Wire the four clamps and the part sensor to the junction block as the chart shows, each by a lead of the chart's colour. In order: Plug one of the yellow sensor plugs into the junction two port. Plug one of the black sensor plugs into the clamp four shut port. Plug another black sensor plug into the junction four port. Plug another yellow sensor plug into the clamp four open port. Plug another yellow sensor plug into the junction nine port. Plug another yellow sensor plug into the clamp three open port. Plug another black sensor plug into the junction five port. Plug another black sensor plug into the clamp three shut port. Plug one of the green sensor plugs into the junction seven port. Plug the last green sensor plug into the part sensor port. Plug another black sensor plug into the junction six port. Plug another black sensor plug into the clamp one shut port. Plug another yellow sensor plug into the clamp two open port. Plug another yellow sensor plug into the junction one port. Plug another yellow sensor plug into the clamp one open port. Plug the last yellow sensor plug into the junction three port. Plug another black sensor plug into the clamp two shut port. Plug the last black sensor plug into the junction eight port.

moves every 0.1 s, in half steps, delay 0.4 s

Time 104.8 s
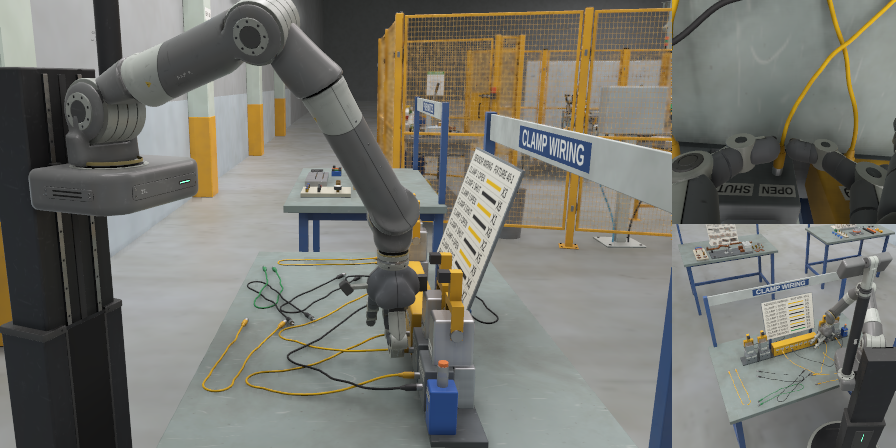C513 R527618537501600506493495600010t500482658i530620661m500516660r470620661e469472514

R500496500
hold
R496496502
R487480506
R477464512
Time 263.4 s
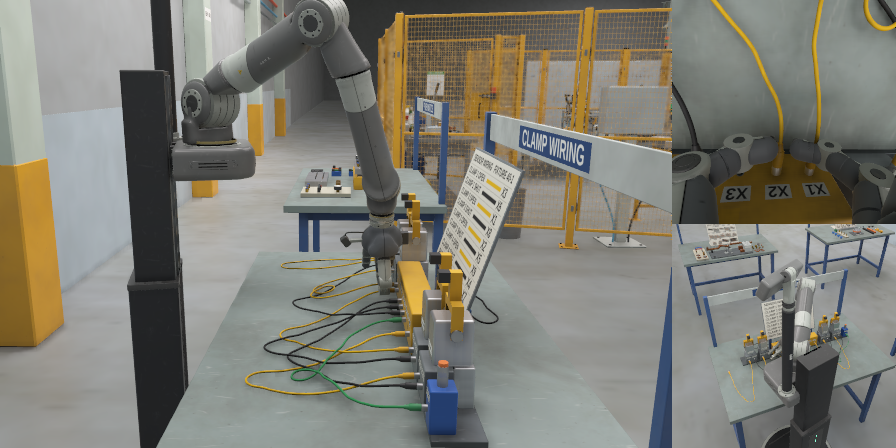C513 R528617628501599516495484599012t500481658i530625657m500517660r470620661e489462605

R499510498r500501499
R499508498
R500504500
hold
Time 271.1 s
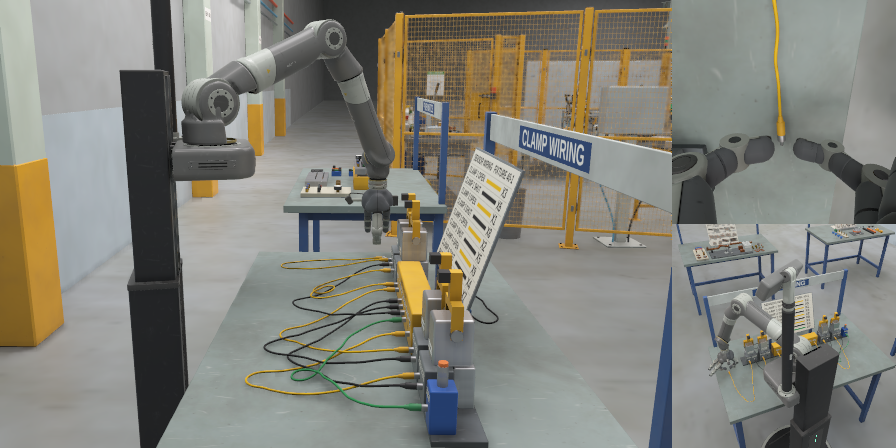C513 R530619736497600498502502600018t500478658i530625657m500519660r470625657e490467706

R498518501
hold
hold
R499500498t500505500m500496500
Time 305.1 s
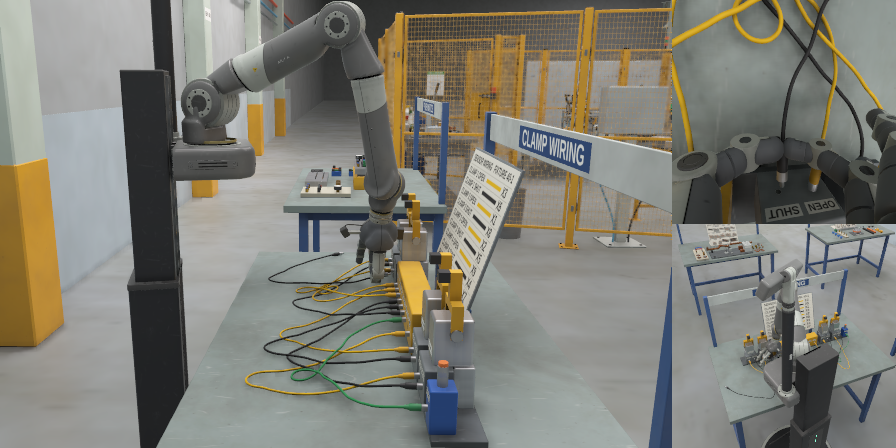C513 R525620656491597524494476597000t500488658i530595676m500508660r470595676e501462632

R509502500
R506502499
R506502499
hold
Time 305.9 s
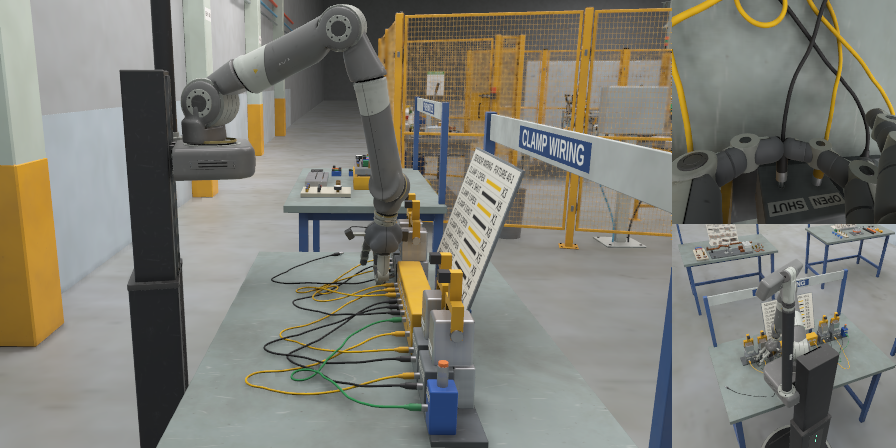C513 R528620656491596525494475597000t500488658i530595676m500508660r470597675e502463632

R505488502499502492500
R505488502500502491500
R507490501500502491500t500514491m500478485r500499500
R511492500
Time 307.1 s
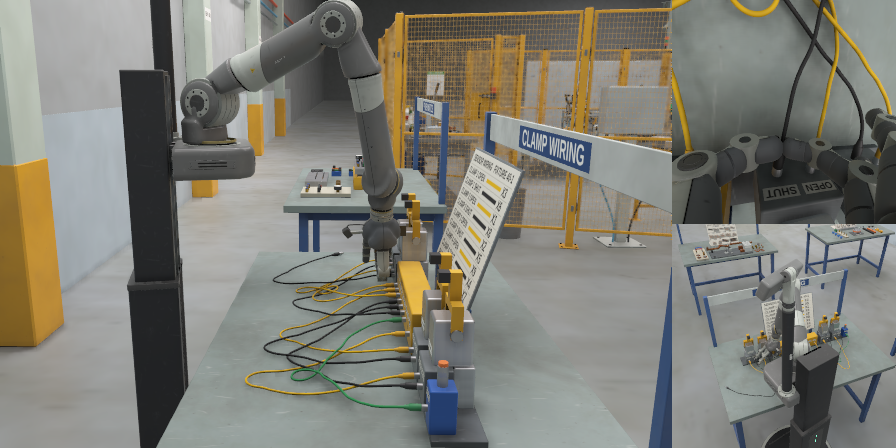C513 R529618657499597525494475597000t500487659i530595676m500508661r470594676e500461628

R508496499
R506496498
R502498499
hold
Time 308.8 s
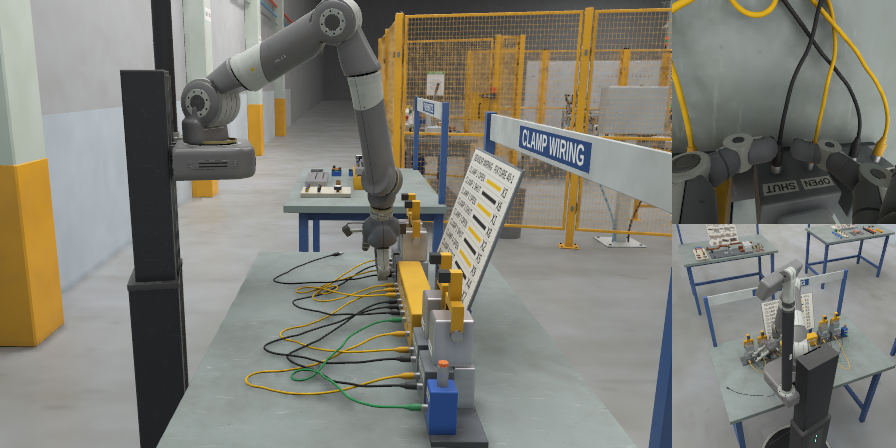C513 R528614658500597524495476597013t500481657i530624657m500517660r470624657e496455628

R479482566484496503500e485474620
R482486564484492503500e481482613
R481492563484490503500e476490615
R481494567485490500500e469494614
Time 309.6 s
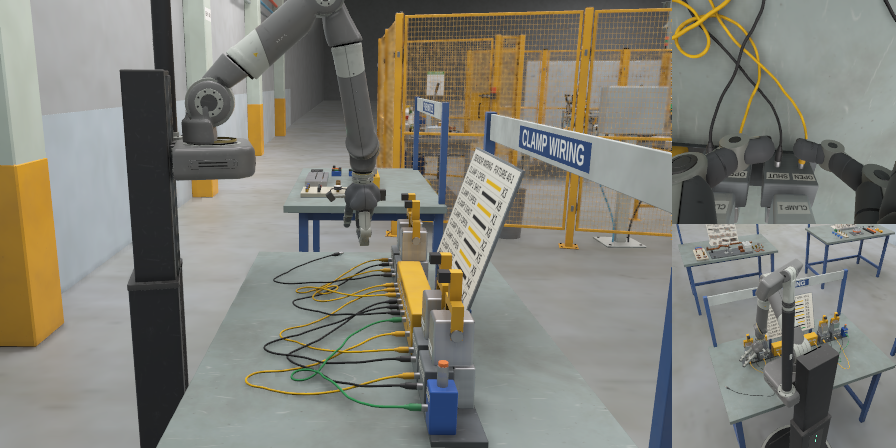C513 R516601685498600505489494599018t500478658i530625657m500519660r470625657e487441673

R471512604500476500500e473518568
R468516603500476500500
R466522602500478500500
R465528600500482500500
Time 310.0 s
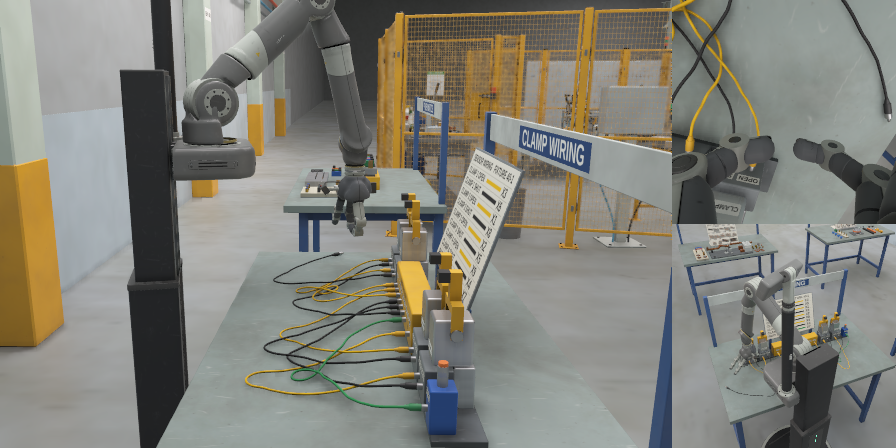C513 R510601708498600498473502596018t500478658i530625657m500519660r470625657e479442694

R467532590502488499500
R470534576502494499500
R478534555
R487528536
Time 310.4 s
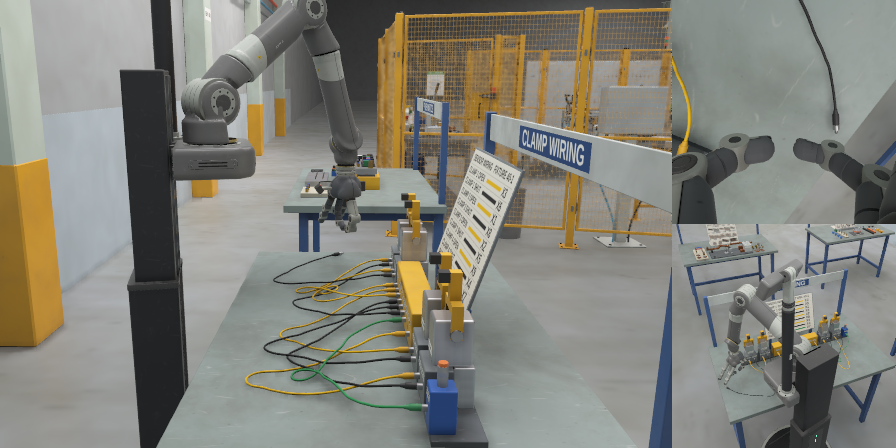C513 R503605730498600497457502590018t500478658i530625657m500519660r470625657e474448709

R495516518
hold
R499500498
hold
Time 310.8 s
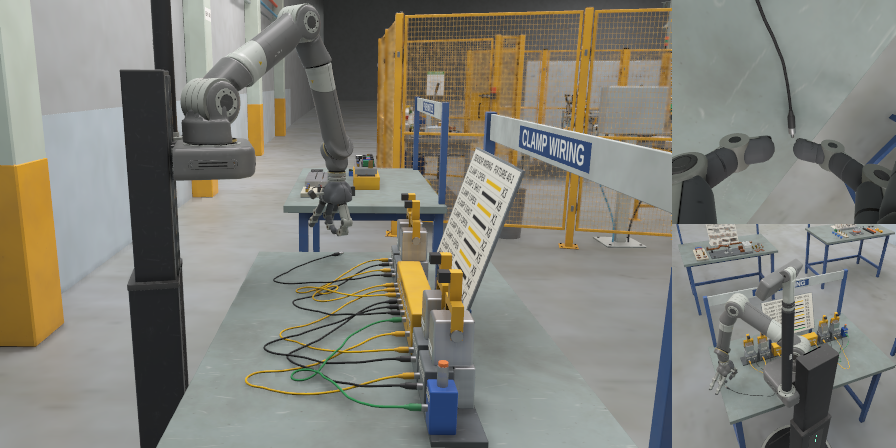C513 R497613746499600497453502588018t500478658i530625657m500519660r470625657e471456718

R499504498500498500500
R493520494
R489540490
R489554490
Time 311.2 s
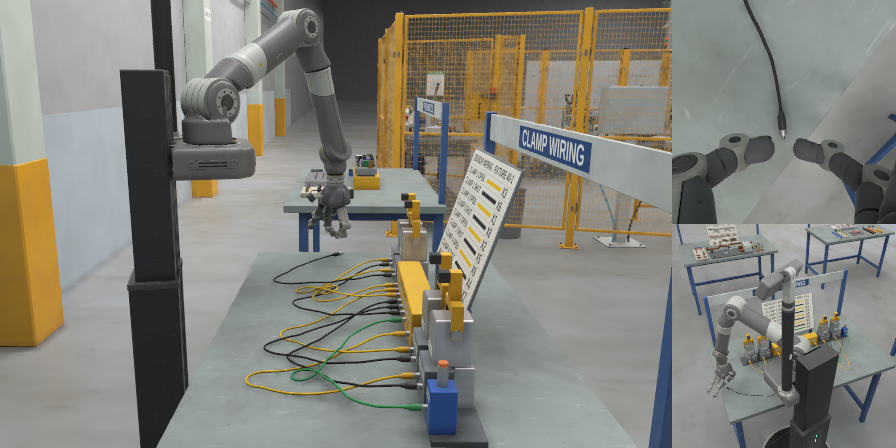C513 R497614747499600497453502588018t500478658i530625657m500519660r470625657e471457719

R490560491
R493550494
R497532497
R500514500
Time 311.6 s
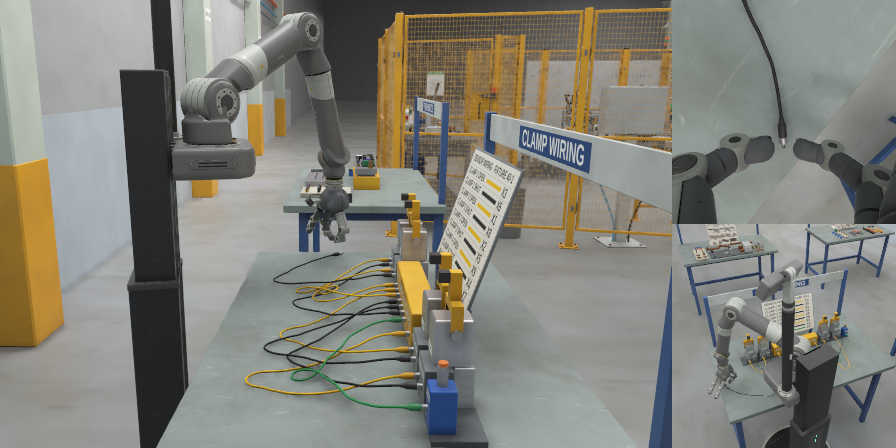C513 R495620746499600497452502588018t500478658i530625657m500519660r470625657e473462721

hold
hold
Rt500505500m500496500
Rt500506500m500495500
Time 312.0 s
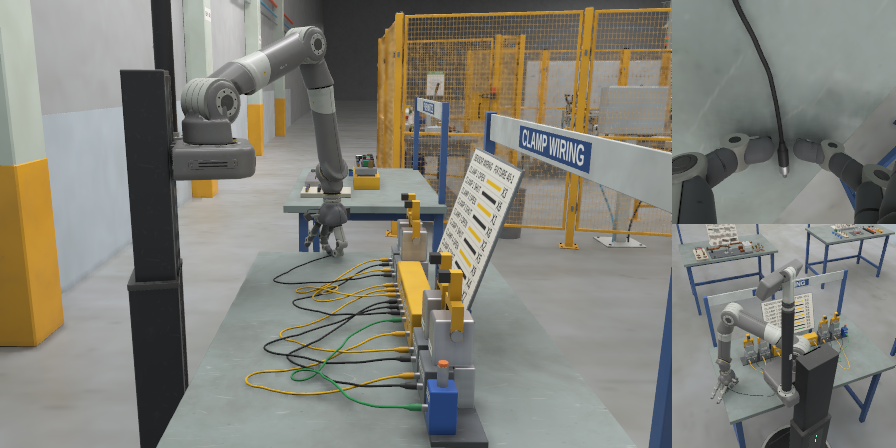C513 R494630745499600497452502588018t500478658i530625657m500519660r470625657e475469723

hold
Rt500504500m500495500
Rt500503500m500495500
Rt500503500m500495500
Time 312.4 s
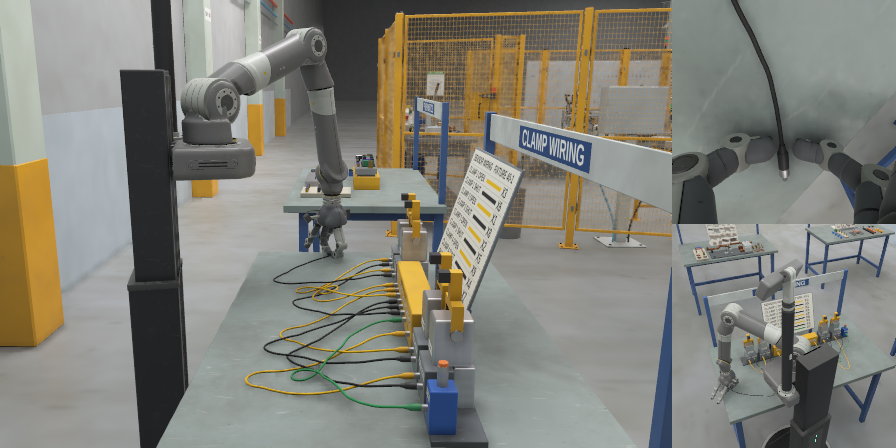C513 R494630745499600497452502588012t500482658i530625657m500516660r470625657e475469723

Rt500504500m500495500
Rt500500499m500499499
Rt500502498i500498502m500495497r500497503
Rt500503498i500495504m500494497r500494505
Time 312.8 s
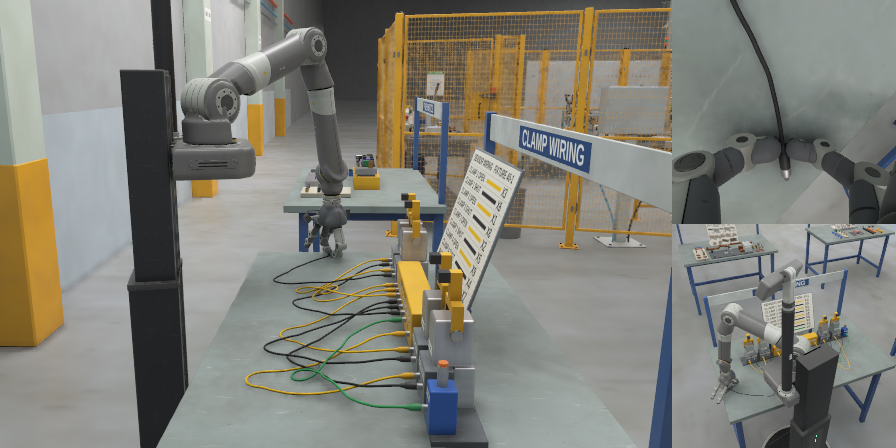C513 R494630745499600497452502588003t500485658i530625657m500511660r470625657e475469723

Ri500493506r500493506
Ri500493505r500492506
Ri500493505r500492506
Ri500494505r500492506
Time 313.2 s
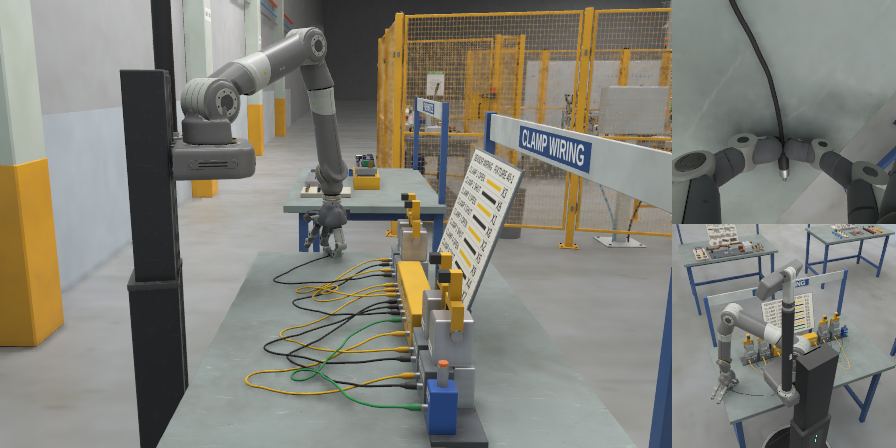C513 R494630745499600497452502588000t500486658i530622659m500509659r470622659e475469723

Ri500493505r500493505
R500498500i500496503
R501478497i500500499
R501454493i500500499
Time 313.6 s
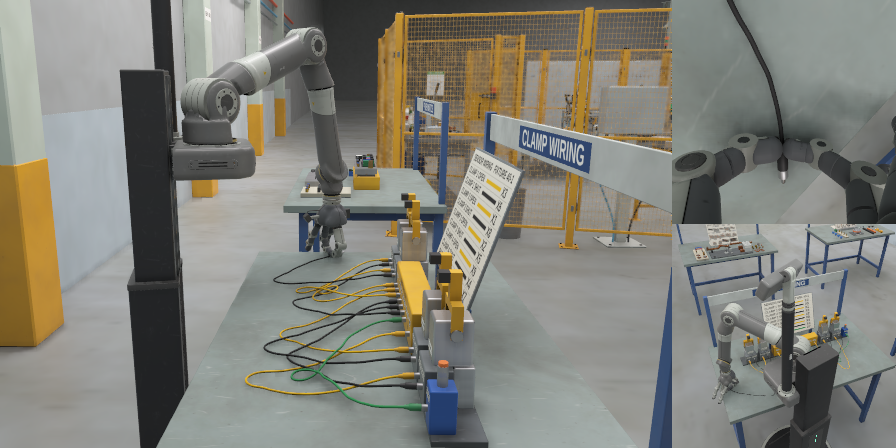C513 R494630745499600497452502588000t500486658i530614666m500509659r470612667e475469723

R503426481t500503499i500499500
R505408467i500497502e481418456
R512402453501502502500t500503498i500496503m500495497r500498501e482414443
R514402442499504503500t500504498i500494504m500494496r500496502e483416431
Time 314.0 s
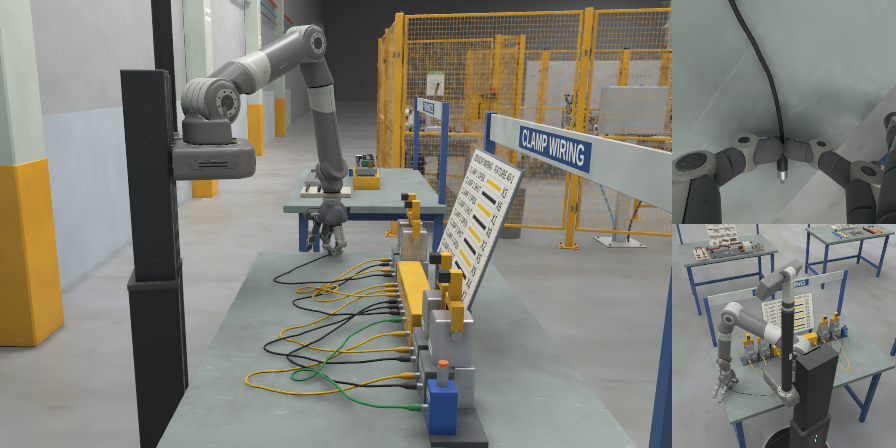C513 R494625744499600497452502588000t500487657i530610668m500509660r470608669e474464721

R517402434497506503500i500493504m500493496r500494503e483420425
R520404430497508503500i500494503r500493504e478424424
R520406430499510503500i500494503r500492504e473430422
R519408428500510504500t500504498i500494503e468436422
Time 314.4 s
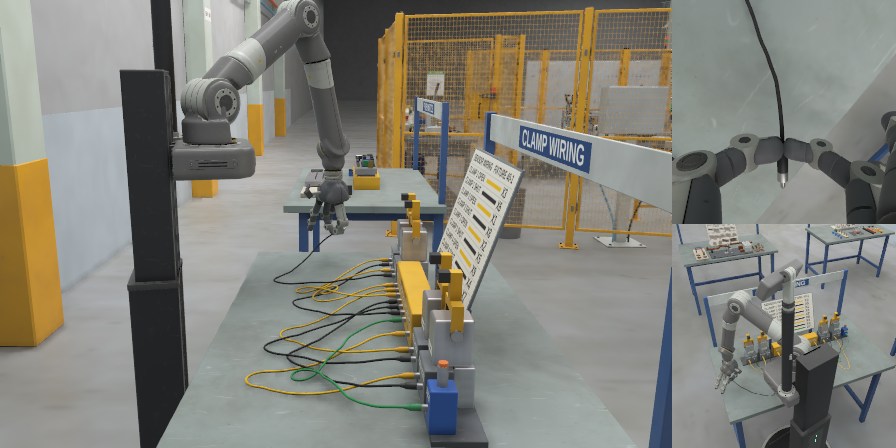C513 R496604735499600498454501589000t500487657i530606671m500509660r470606671e470445709

R519412424498512505500e463444425
R520416421498512505500i500497501r500497501
R520420415498512505500
R522426410498512505500
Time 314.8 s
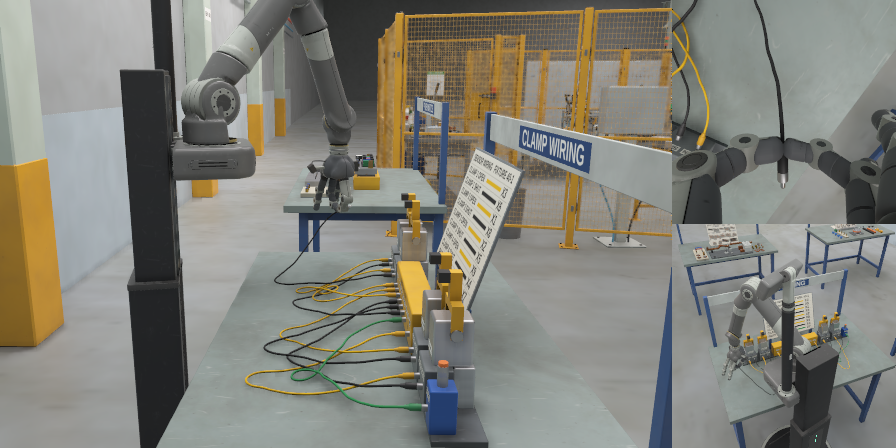C513 R500583719497600498459500591000t500487657i530598675m500509660r470597675e464429691

R521434402498512505500
R516444397498512505500
R514456391498512505500
R512466386498514505500
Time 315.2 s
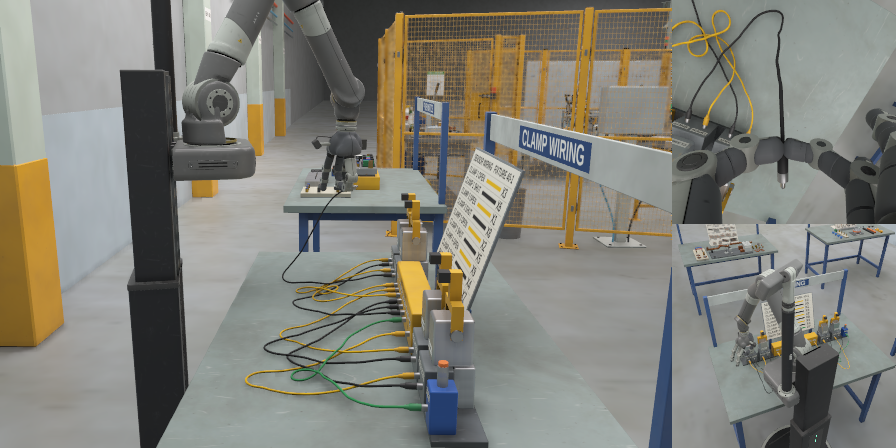C513 R504565701494600499468499595000t500488657i530595676m500509660r470595676e454419675

R510480382498514505500
R508492383499512503500
R506504384499512503500
R506516382498512505500
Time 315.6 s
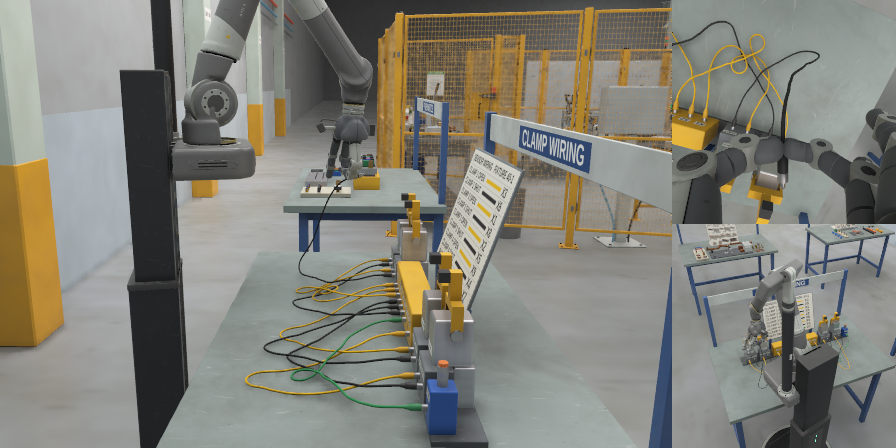C513 R507554677490600499477498597000t500488657i530595676m500509660r470595676e448415664

R504528385498510505500e545516483
R503538387499508503500e550520480
R503544392498508501500
R501548393498508501500
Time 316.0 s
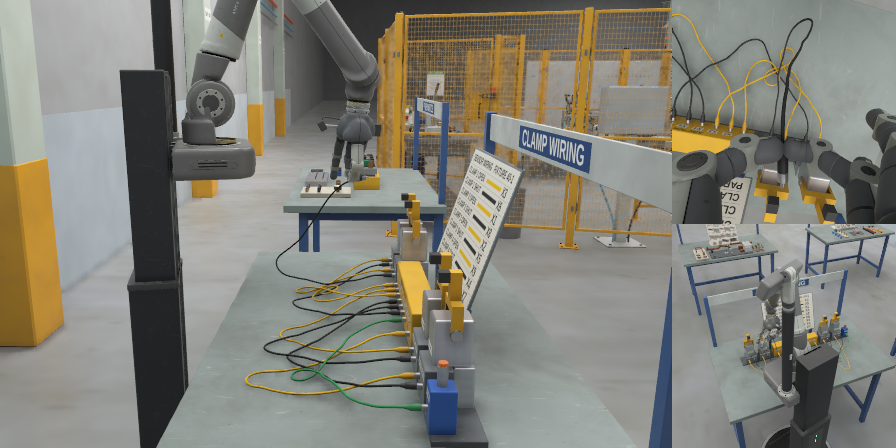C513 R509555652488599501486497599000t500488657i530595676m500509660r470595676e451415657

R502552394498506501500
R504556398498504501500
R503562401
R503566403
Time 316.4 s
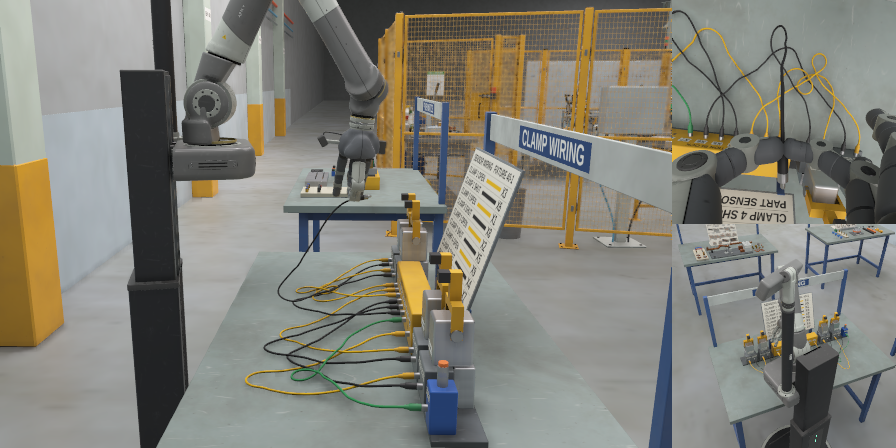C513 R509564627486599502492497600000t500488657i530595676m500509660r470595676e463421650

R504570404
R506572408499500498500e550560435
R507574410e546564434
R510574413
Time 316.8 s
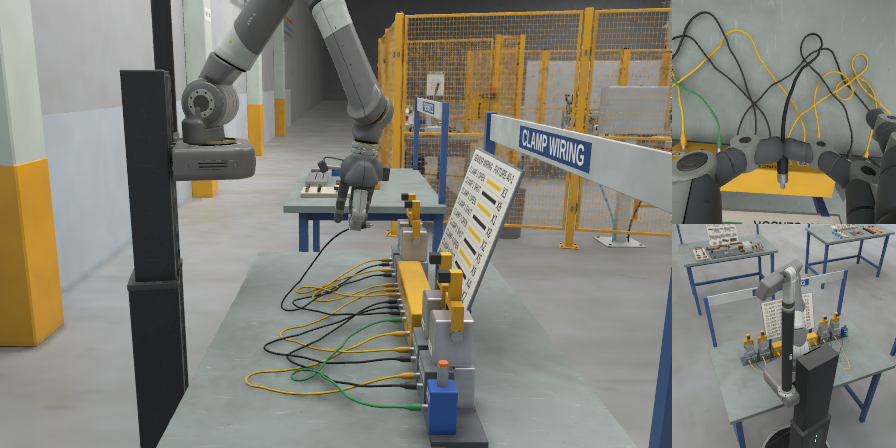C513 R509578605484599502494497600000t500488657i530595676m500509660r470595676e477431637

R514578416
R520580420
R529580431
R540574448
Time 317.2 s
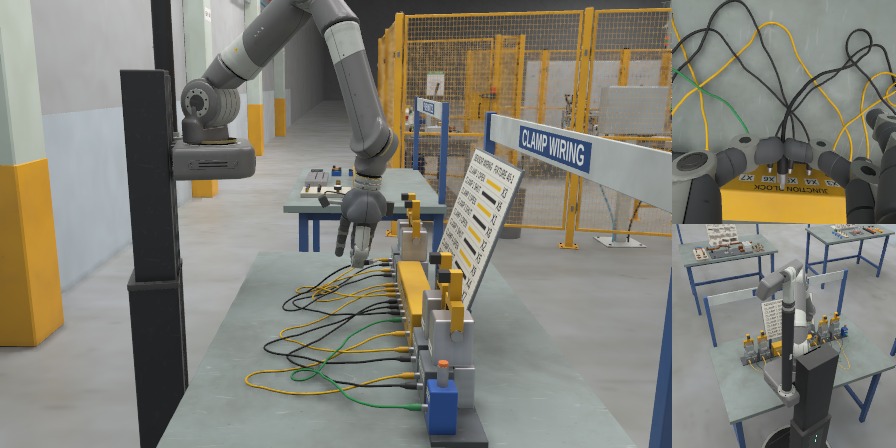C513 R511595584484599502494497600000t500488657i530595676m500509660r470595676e487446622

R544556470
R538536488
R523516499
R509504500
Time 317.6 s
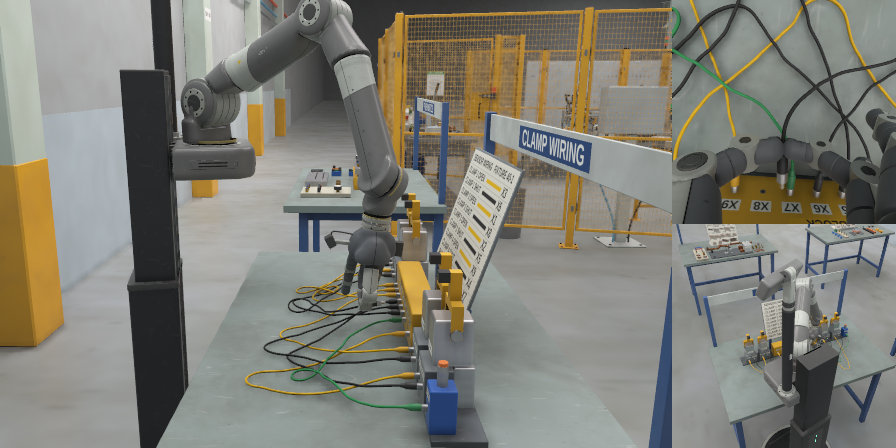C513 R516612569484599503494496600000t500488657i530595676m500509660r470595676e493465609

hold
hold
hold
hold
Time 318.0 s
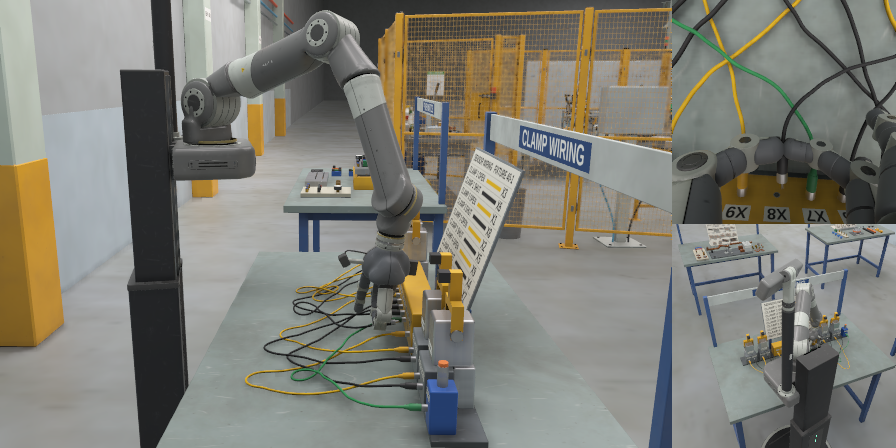C513 R522618567485599502494497600000t500488657i530595676m500509660r470595676e495471607

hold
hold
hold
Rt500505497i500501500m500491495r500501500e505502507
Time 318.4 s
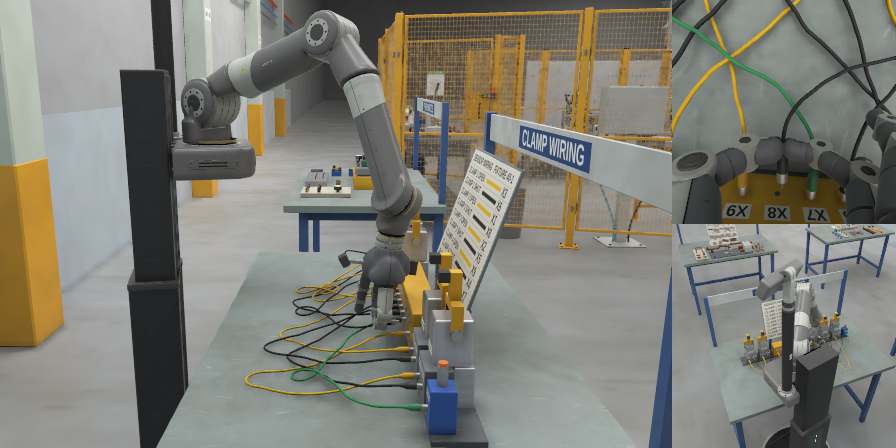C513 R522617567485599502494497600000t500488657i530595676m500509660r470595676e495471607

R502504499t500509495i500503499m500485491r500504499
R506506499t500512493i500502499m500481487r500502499
R510508498i500499500m500480487
R510508498i500498501r500498501
R508508499
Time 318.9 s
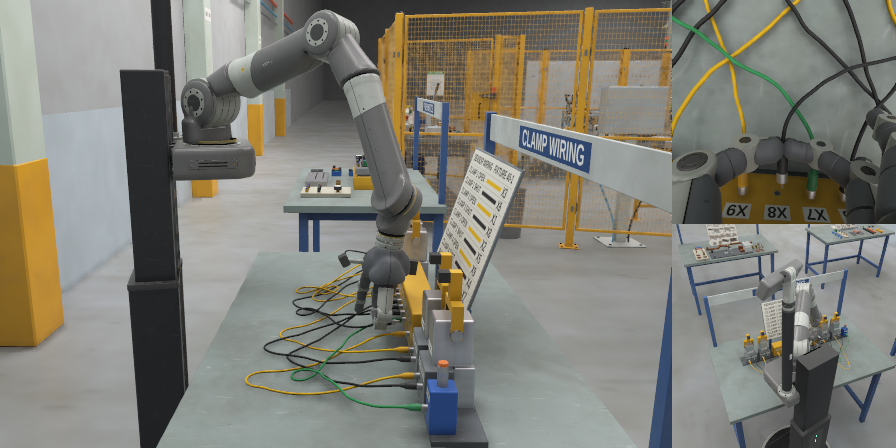C513 R522617567485599502494497600000t500488657i530596676m500508660r470596676e496471608

R508506499t500512492r500498501
R510504498i500499501
R512502497
R513502499
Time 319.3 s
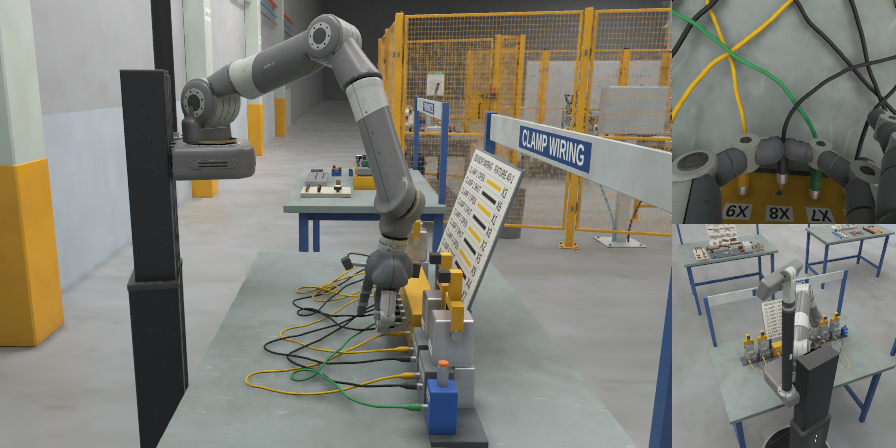C513 R524619566485599502494497600000t500488658i530596676m500508660r470597675e497474608

R513502499
R513502499
R514502498
hold
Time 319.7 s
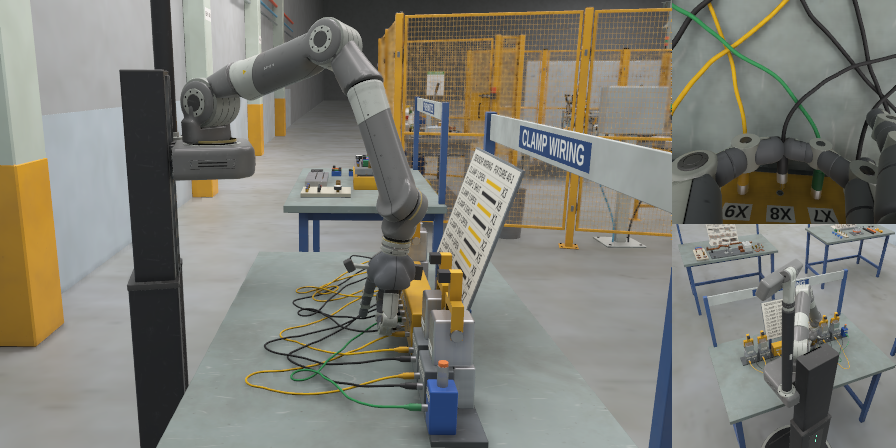C513 R525620566485599502494497600000t500488658i530596676m500508660r470598675e497475608

R506502499501500497500
R507498501500500491500
R505496502501500487500e474476476
R505492502503502486500
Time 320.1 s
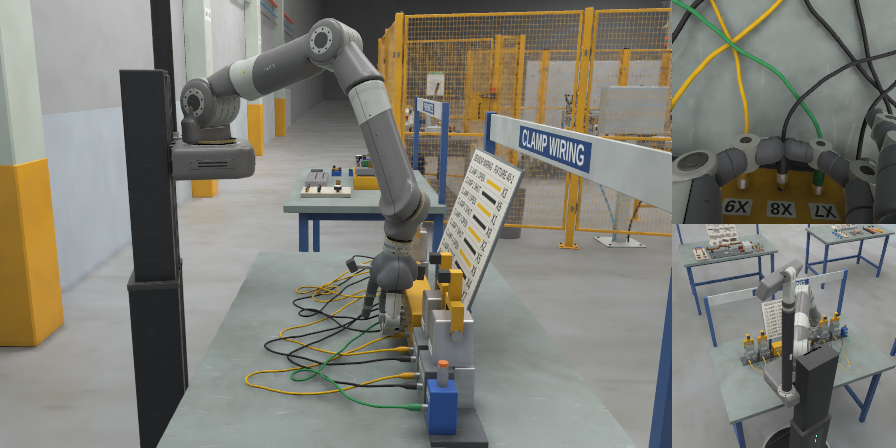C513 R526620566485599502494497600000t500488658i530595676m500508660r470598675e498475608

R505490502502502484500e465476465
R506490504500500485500e463474464
R508490503501500487500e468480470
R512490502e481490482
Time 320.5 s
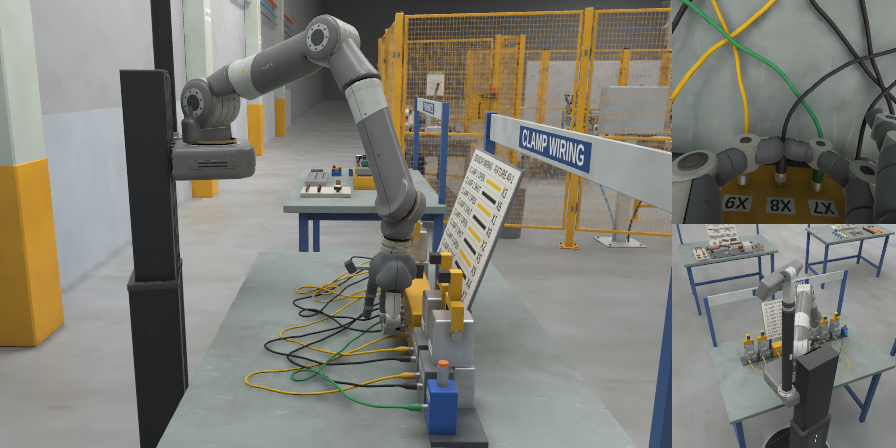C513 R526620567492600502494497600000t500488658i530595676m500508660r470597675e493472604

R515492500e492498491
R520492500501500497500
R522492501503500497500
R524492500504500498500
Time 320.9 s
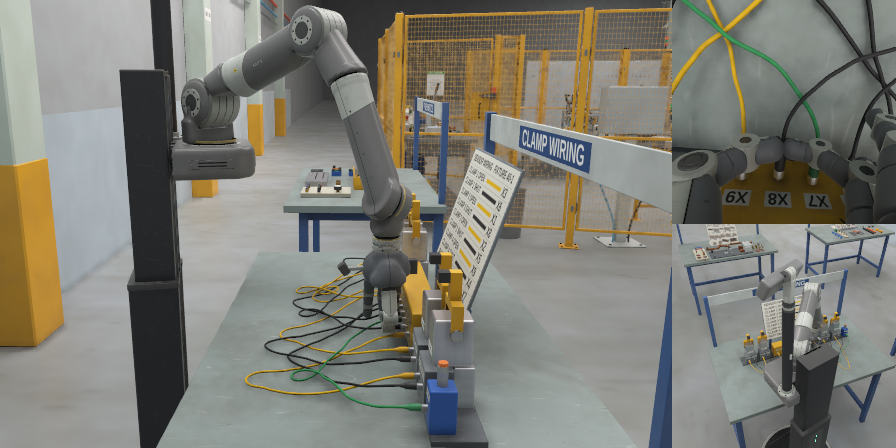C513 R526619567501600503494497600000t500488658i530595676m500508660r470595676e487468598

R522494499504500498500
R522494499506500498500
R519494498509500496500
R515494500510498498500
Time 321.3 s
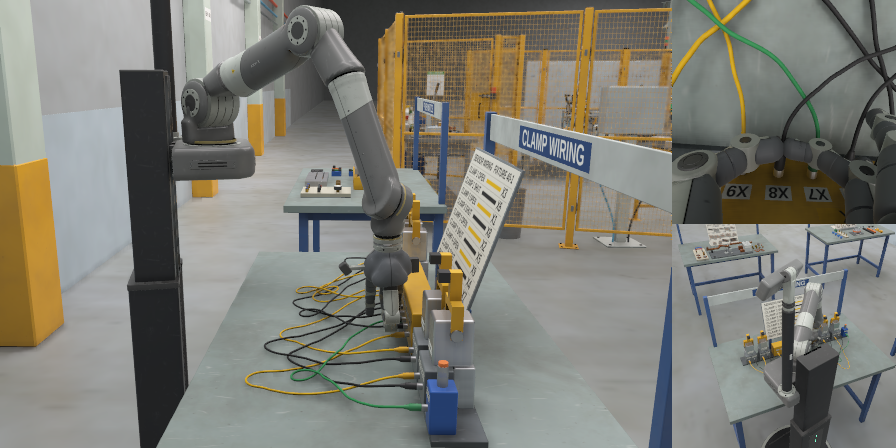C513 R527618567501600505495495600000t500488658i530595676m500508660r470595676e487469597

R511494500508498499500e484506479
R506496499e480500480
R503496501
hold
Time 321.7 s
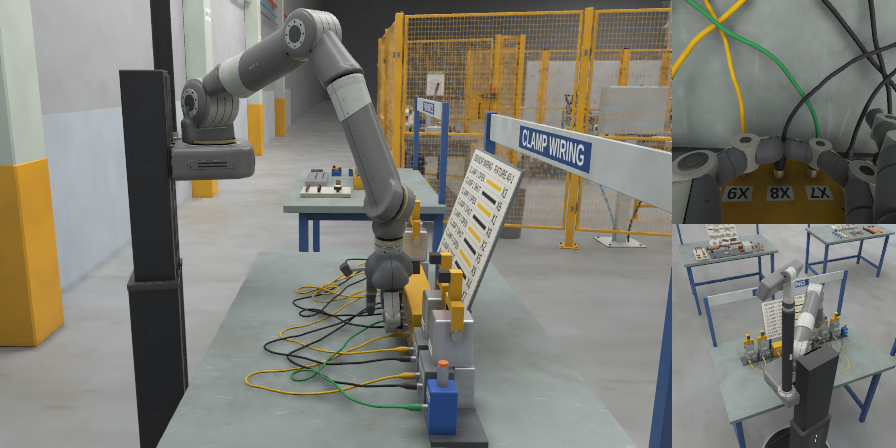C513 R527618567500599511495489599000t500488658i530595677m500508660r470595676e485471593

hold
R500500500500500500500
hold
hold
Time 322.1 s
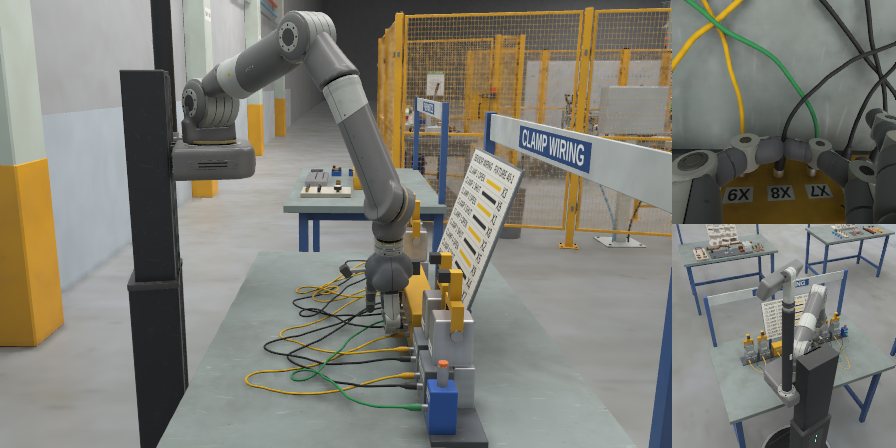C513 R527618567500599513495487599000t500488658i530595677m500508660r470595676e483471591

hold
R502498499t500514491m500479486
R504496500501502497500t500511493i500504497m500483489r500504498
Rt500503497i500515492m500494495r500515492
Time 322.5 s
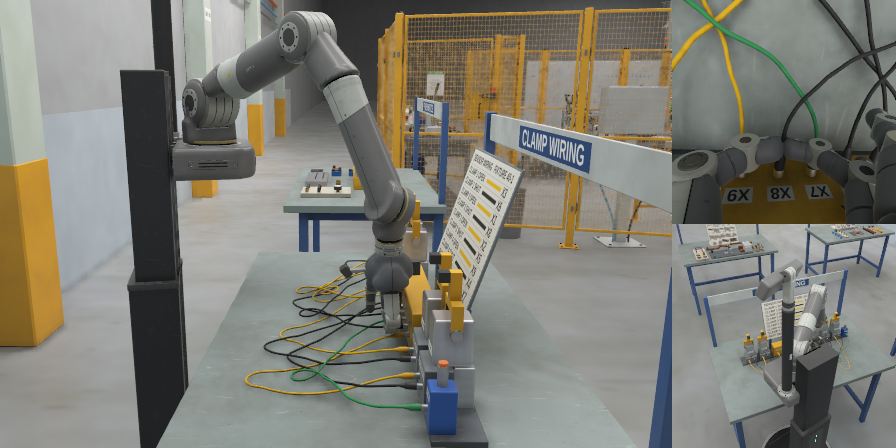C513 R527618567500599513495487599000t500488658i530595677m500508660r470595676e483471591

Rt500496500i500522487m500505499r500522487
Rt500494500i500521486m500508500r500521487
R500492500t500493500i500515488m500509500r500515489
R485478500m500505501r500509493
R464458498
R435446500498500501500t500500499
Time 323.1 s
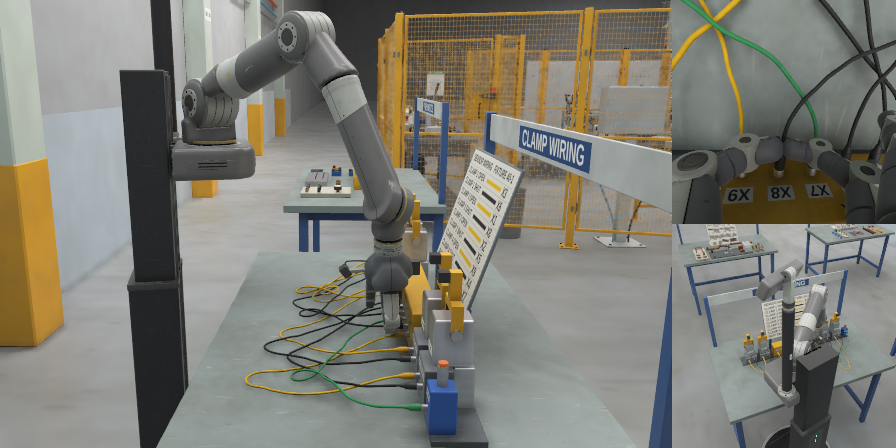C513 R528618567501599513496487599000t500486658i530613667m500510659r470613666e482471591

R412446503494500502500t500497500m500503500e444428501
R397454503493500503500
R392460503493500503500
R392466501493500503500t500499500
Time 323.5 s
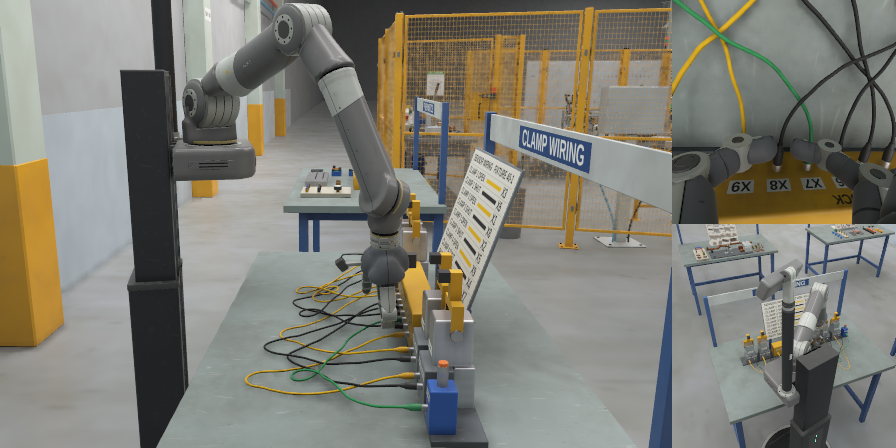C513 R522611567502599513495487599013t500481658i530624657m500517660r470624658e477462591

R392468501491498504500
R389466500491498504500e440448513
R391464499493500503500
R393468500494502502500
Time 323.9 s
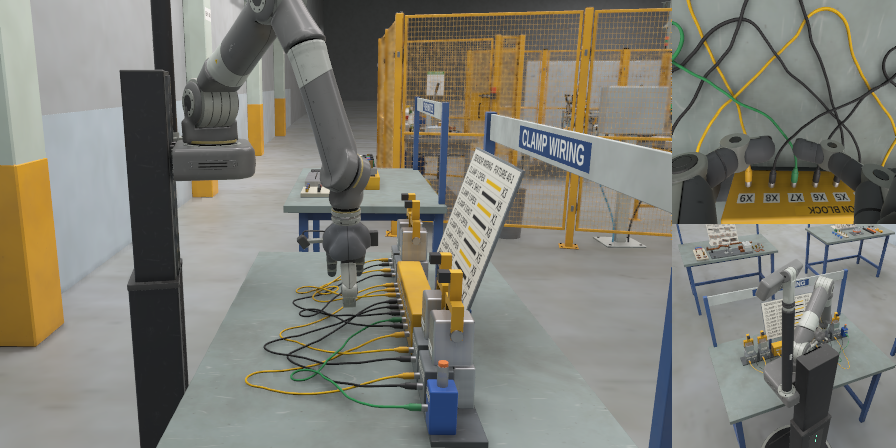C513 R500602568500600507496493600018t500478658i530624657m500519660r470624658e463447593

R400474502494502502500e439464509
R422488501
R448502501501500502500
R474506500
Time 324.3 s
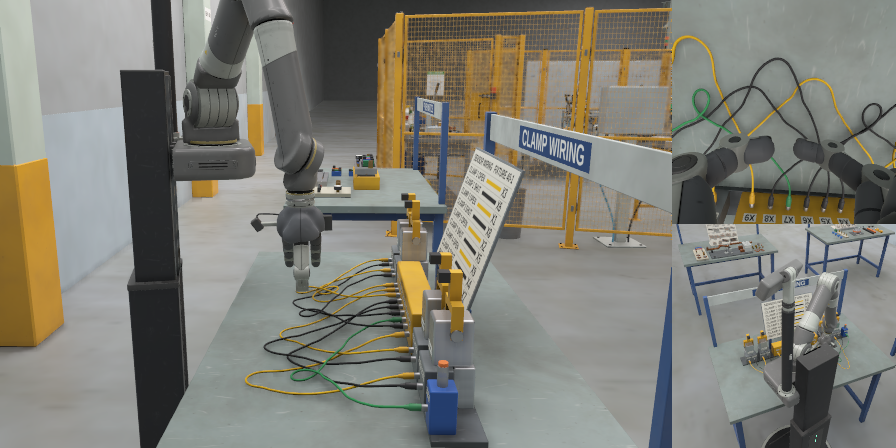C513 R475594568499600500495500600018t500478658i530624657m500519660r470624658e450436596

hold
hold
hold
R526506495m500499500
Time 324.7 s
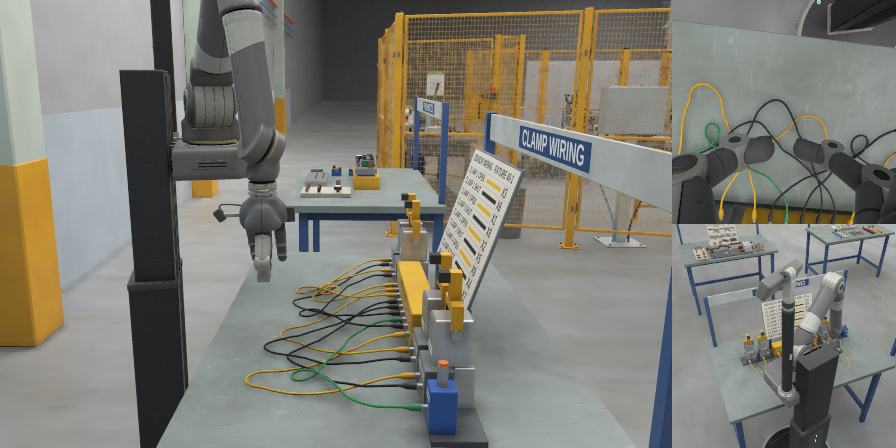C513 R460592568498600498495502600018t500478658i530624657m500519660r470624658e441433595

R554514490t500502499i500499501m500496498r500500499
R581520485504500500500t500503500i500501500m500498500r500501499
R596522480508500499500t500503499i500499501m500496498r500501499
R599522477513500499500t500505498i500494505m500493497r500499501
